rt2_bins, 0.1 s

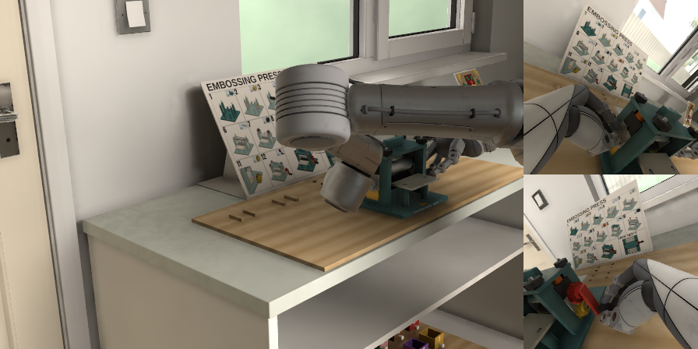R 552 -131 810, 5 85 -52, 100 -4 3, 11, tips 16 36 134, 26 62 135, 7 64 135, -11 47 60. L 561 103 833, -3 -93 -37, -100 3 0, 5, tips 17 -40 134, 26 -61 136, 7 -61 135, -11 -43 71. Base. Camera -283 1229 1281, 69 -67 -29, -70 -71 -3

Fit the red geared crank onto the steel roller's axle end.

0 129 129 127 130 128 128 255 128 128 128 128 128 128 128 128 128 128 128 128 128 128 128 128 128 128 236 128 128 128 128 128 128 128 128 128 128 128 128 128 128 128
